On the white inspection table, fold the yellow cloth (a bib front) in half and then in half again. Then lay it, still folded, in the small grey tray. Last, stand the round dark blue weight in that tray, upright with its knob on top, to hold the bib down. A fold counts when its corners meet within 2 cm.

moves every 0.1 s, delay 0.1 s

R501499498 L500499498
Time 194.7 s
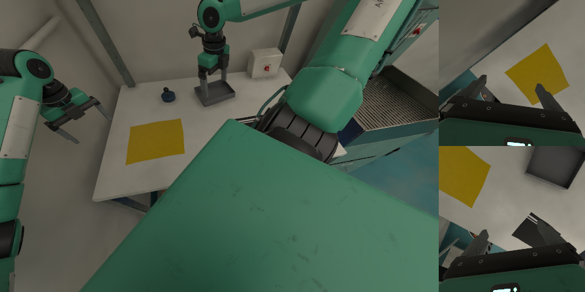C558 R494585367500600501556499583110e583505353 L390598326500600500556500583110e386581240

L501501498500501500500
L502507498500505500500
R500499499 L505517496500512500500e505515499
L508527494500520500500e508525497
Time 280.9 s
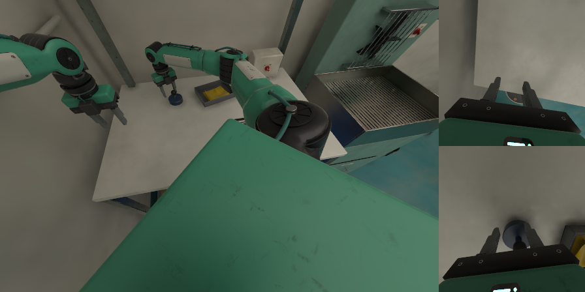C558 R429635421500600500579500561055e512573379 L412593327500600500597500525050e391513239

hold
R505490495500501500506
R509481492500502500514
R514473490501502501500
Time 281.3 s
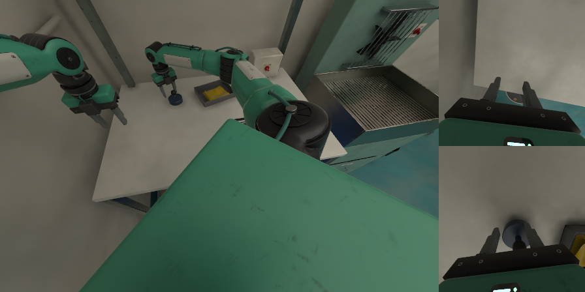C558 R430634420500600500579500561061e513573379 L412593327500600500597500525050e391513239

R516471488500502500506
R515473489500502500500e515488504
R511478491500502500500
R506486495
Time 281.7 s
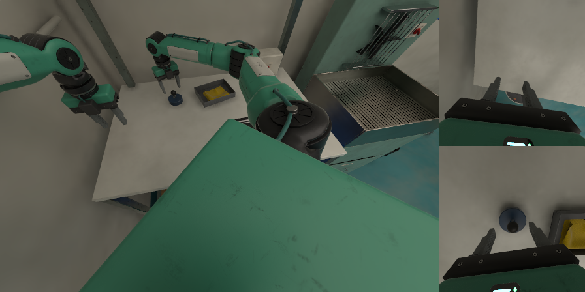C558 R435623416499600500581500558075e522569381 L412593327500600500597500525050e391513239

hold
hold
hold
R502511499
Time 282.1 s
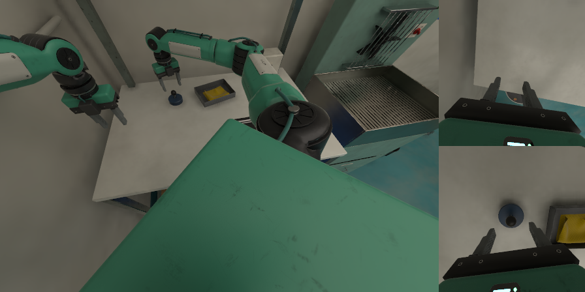C558 R437620416499600500582500557075e524567381 L412593327500600500597500525050e391513239

R503523500500500499487
R503529500
R500527500500500500483
R500521499
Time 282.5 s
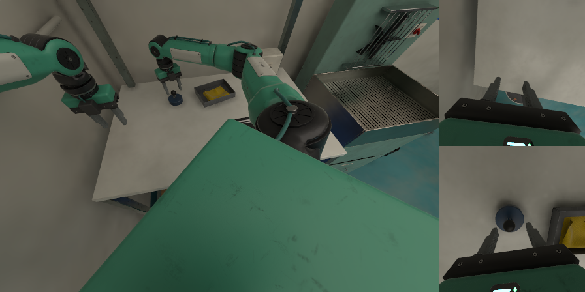C558 R437628416500600500582500557062e523570381 L412593327500600500597500525050e391513239

R500512498
R501505498
hold
hold
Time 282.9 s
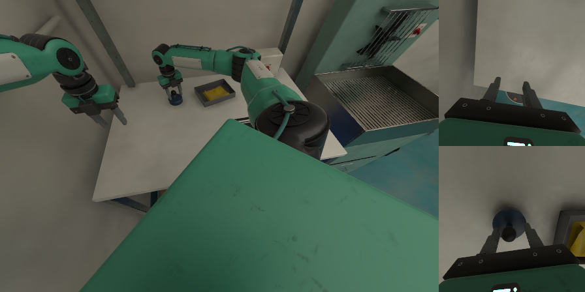C558 R437635416500600500582500557055e523573380 L412593327500600500597500525050e391513239

hold
R500498499500500500460
R500498499500500500460
R500498499500500500460
R501498500500500500470
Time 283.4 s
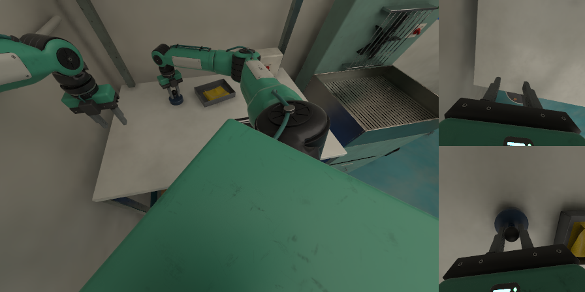C558 R437635416500600500582500558030e523573380 L412593327500600500597500525050e391513239

hold
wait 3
R501486498
R503473497
R505459496
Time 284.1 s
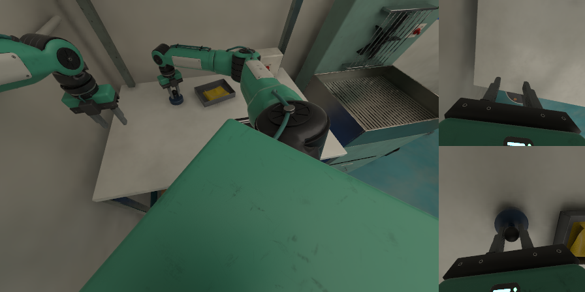C558 R438634416501600499582500558030e523573380 L412593327500600500597500525050e391513239

R510453496501501501500e508483504
R522461501501505501500e519485503
R535476508500508500500e527491501
R543490512500509500500e531494500
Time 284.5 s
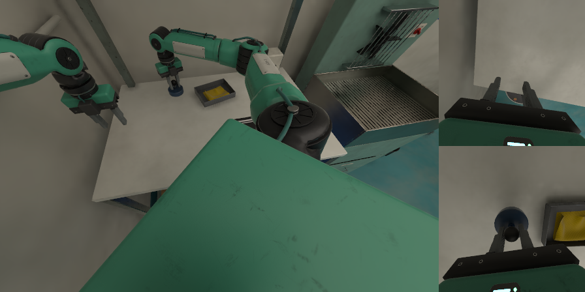C558 R442618416500600500583500555030e529567381 L412593327500600500597500525050e391513238

R544495513500509500500e533495498
R544495512500509500500e532495497
R543494512500509500500e530494496
R543495512500509500500e529494495
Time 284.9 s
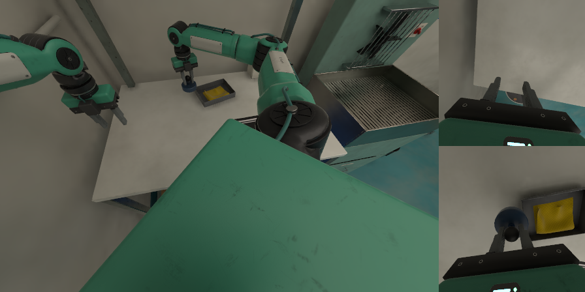C558 R461617421500600500590500543030e544564380 L412593327500600500597500525050e391513238

R543497512500509500500e528495494
R544498512501509500500e527494494
R542501512501508499500e523494494
R534506509500505500500
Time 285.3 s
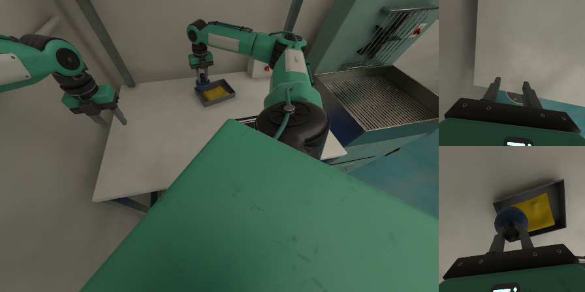C558 R479618427500600500595500531030e558561378 L412593327500600500597500525050e391513238

R523511505500502500500
R512508501
hold
hold
